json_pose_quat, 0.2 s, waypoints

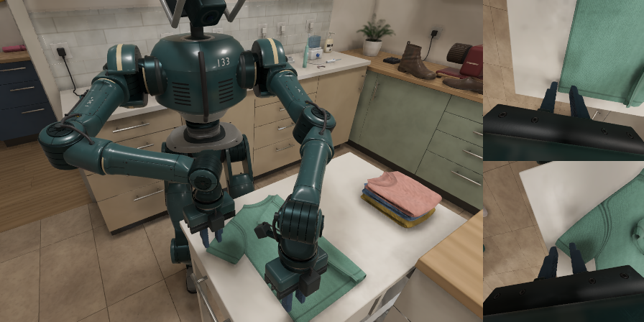R 451 -29 860, 0 0 -100, -32 95 0, 24. L 640 114 867, 9 2 -100, -32 95 -1, 24. Base. Camera 895 -45 1402, -80 16 -57, 20 98 0
{"right": {"position": [0.451, -0.029, 0.860], "rotation": [0.001, -0.164, 0.986, -0.002], "gripper": 0.024}, "left": {"position": [0.640, 0.114, 0.867], "rotation": [0.047, -0.161, 0.986, 0.005], "gripper": 0.024}, "base": [0.000, 0.000, 0.000]}

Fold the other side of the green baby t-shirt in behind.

{"right": {"position": [0.451, -0.029, 0.859]}, "left": {"position": [0.640, 0.115, 0.866], "rotation": [0.047, -0.162, 0.986, 0.005]}}
